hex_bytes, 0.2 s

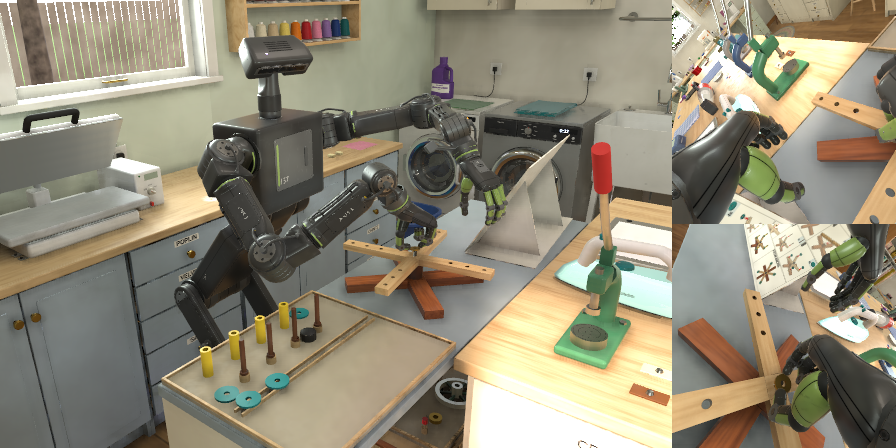R 182 571 1282, 0 100 0, 94 0 35, 12, tips 17 26 107, 18 62 108, 7 45 64, -10 42 57, -22 41 52. L 341 508 1347, 0 100 0, -57 0 82, 65, tips 15 -7 125, 21 -86 125, 4 -86 126, -12 -87 122, -27 -89 109. Base. Camera 663, -1 36 93, 100 2 0

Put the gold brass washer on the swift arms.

8037FF815800800800FFF80080080080080080080080080080080080080080080080080080080080080052C800800800800800800800800800800800800800800800800800800
